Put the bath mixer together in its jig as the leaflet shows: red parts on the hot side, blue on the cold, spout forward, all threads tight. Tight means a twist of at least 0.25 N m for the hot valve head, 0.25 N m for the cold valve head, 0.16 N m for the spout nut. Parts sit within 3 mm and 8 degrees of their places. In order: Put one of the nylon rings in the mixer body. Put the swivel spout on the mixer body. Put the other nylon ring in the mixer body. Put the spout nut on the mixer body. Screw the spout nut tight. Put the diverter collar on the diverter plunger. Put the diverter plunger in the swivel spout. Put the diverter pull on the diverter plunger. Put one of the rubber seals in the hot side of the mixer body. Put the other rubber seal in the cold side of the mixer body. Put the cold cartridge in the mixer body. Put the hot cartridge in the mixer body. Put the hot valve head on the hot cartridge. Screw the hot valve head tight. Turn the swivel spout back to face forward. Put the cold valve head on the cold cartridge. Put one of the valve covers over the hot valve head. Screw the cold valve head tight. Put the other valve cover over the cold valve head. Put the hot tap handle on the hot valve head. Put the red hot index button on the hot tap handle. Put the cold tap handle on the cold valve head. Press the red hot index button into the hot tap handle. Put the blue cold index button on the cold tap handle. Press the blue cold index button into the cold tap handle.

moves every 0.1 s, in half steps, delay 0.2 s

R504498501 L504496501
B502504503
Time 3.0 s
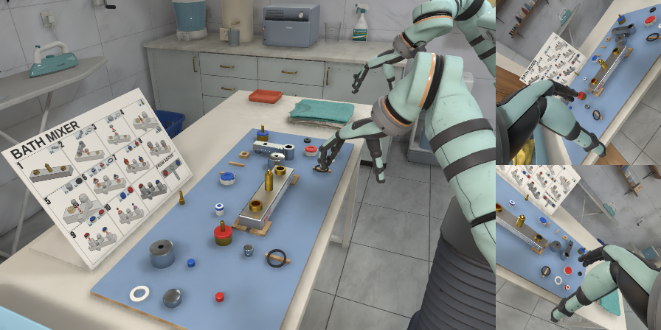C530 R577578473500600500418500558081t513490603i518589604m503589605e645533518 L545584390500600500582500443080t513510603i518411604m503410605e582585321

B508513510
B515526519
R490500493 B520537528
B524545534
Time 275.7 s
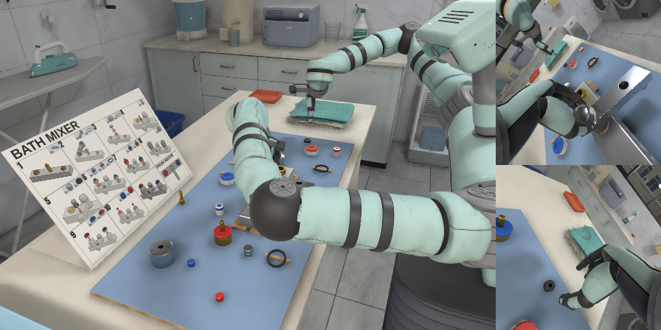C530 R548619537500600500509500600032t512508604i512570606m505537562e617557530 L510619451499600500449500414027t514480604i521442605m505440605e511585364

L499496498500558500500
L498496499500536500500
L498498499500512500500
hold
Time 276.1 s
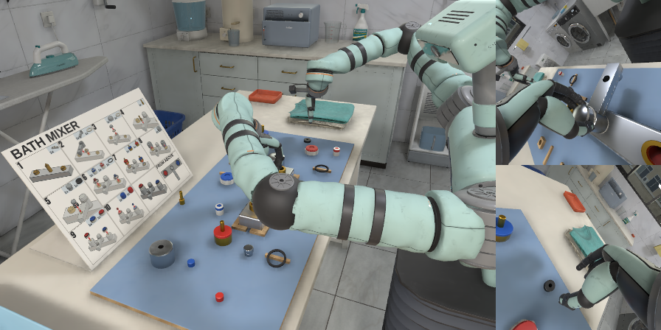C530 R548619537500600500509500600032t512508604i512570606m505537562e617557530 L510619451500600501419500441026t514480604i521442605m505440605e512587372

hold
Lt498488497i499508498m500508498
Lt499496499i499503499m500503499
Lt500501500i500499500m500499500
Lt500501500i500499500m500499500
Lt500502500i500498500m500498500
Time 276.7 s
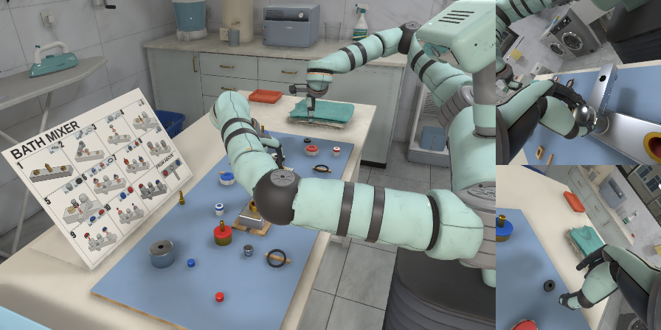C530 R548619537500600500509500600032t512508604i512570606m505537562e617557530 L509619451500600501416501446028t514481604i521441605m505439606e512587374

Lt499502500i500498500m500498500
Lt499505500i499494500m500495500
L503496497t499507500i499491500m500494500
Lt499506500i499494500
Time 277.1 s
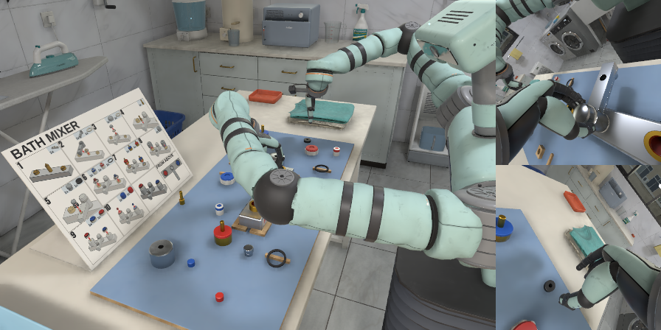C530 R548619537500600500509500600032t512508604i512570606m505537562e617557530 L509620451500600500416500446033t514483604i521438606m505437606e512587374

hold
hold
hold
L501498496500494500500
L501498496500462500500
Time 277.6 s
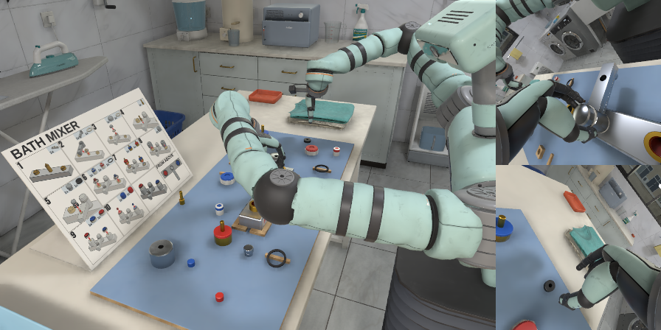C530 R548619537500600500509500600032t512508604i512570606m505537562e617557530 L509619451500600500416500446046t513490604i520431606m505431606e512587374

L503496497499428502500
L504494495500414500500
L504496495502412501500
L502498499502410501500
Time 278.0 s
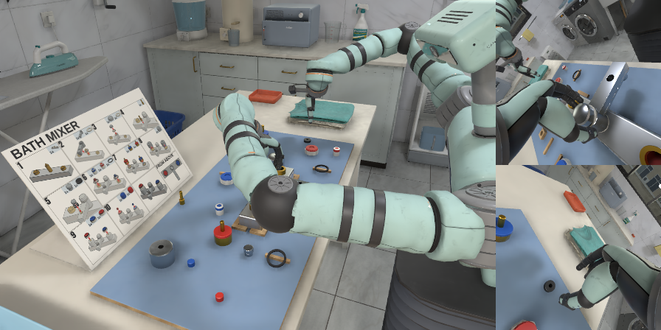C530 R548619537500600500509500600032t512508604i512570606m505537562e617557530 L509620451499600499435499424046t513490604i520431606m505431606e511586367

L504496501502410501500
L504496499502412501500
L504496499502412501500
L504496499502410501500
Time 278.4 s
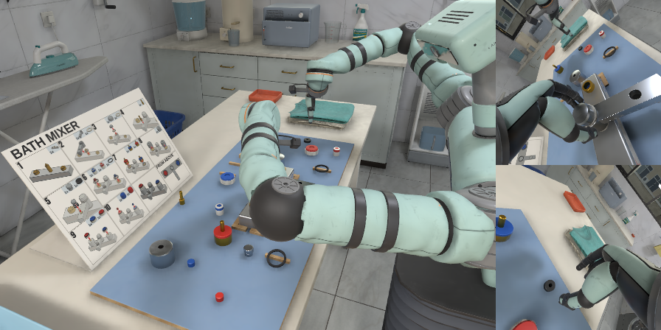C530 R548619536500600500509500600032t512508604i512570606m505537562e617557530 L510620451499600499497499400046t513490604i520431606m505431606e511578356

L502496499500410500500
L502496501500412500500
L502496501499410502500
L502496501499410502500
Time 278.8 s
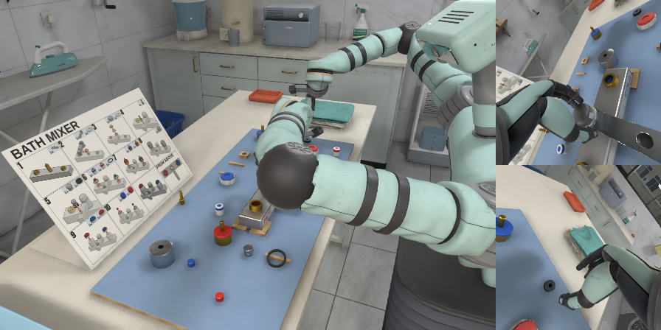C530 R548619537500600500509500600032t512508604i512570606m505537562e617557530 L511620452500600499561499421046t513490604i520431606m505431606e514566360

L502496501499410502500
L501496498498410501500
L501494498498410501500
L502496499498410501500
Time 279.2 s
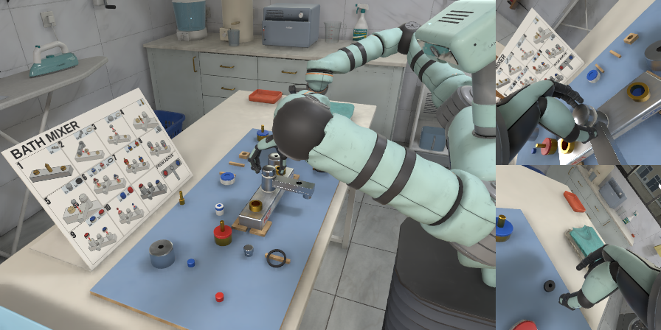C530 R548619537500600500509500600032t512508604i512570606m505537562e617557530 L511620453500600500599500486046t513490604i520431606m505431606e524552380

L502496499500418500500
L502496499500450500500
hold
L501496496500498500500
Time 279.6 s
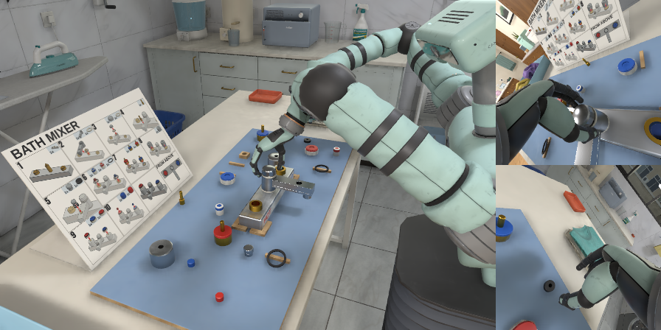C530 R548619537500600500509500600032t512508604i512570606m505537562e617557530 L510619453500600500590500543046t513490604i520431606m505431606e533548392

hold
Lt500496500i500503500m500503500
Lt500494500i500505500m500505500
Lm500505500
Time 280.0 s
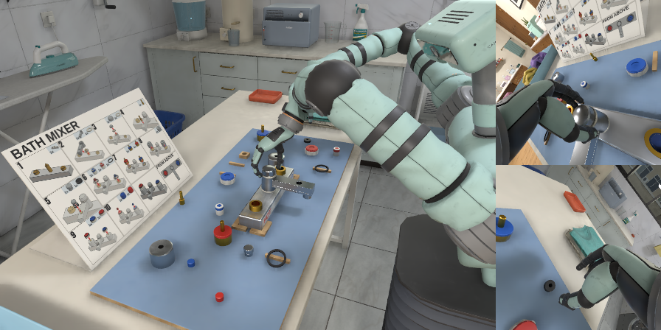C530 R548619536500600500509500600032t512508604i512570606m505537562e617557530 L510619453500600500587500550046t513490604i520431606m505431606e534548394

Lt500496500i500505500m500506500
Lt500496500i500506500m500506500
Li500506500m500506500
Lt500496500i500506500m500501500
